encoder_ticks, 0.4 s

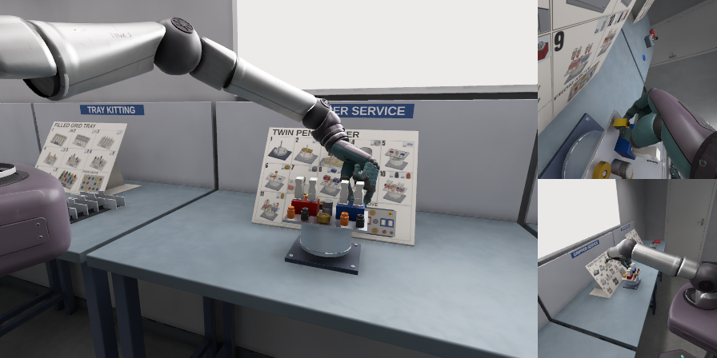R joints -9 75 -47 51 -1 66 54, 639 -237 120, -45 -16 -88, 31 -95 1, 2, tips 13 35 124, 16 59 126, 7 45 63, -10 43 56, -22 42 51. Torso joints 786. Base. Camera 38 -441 311, 78 59 -23, 60 -80 1
1945,2903,1514,2628,2039,2793,2666,2,13,35,124,16,59,126,7,45,63,-10,43,56,-22,42,51,786,0,0,2048

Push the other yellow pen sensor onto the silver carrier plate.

1949,2913,1519,2624,2042,2791,2668,0,19,64,111,22,29,110,7,45,63,-11,43,55,-22,42,51,785,0,0,2048
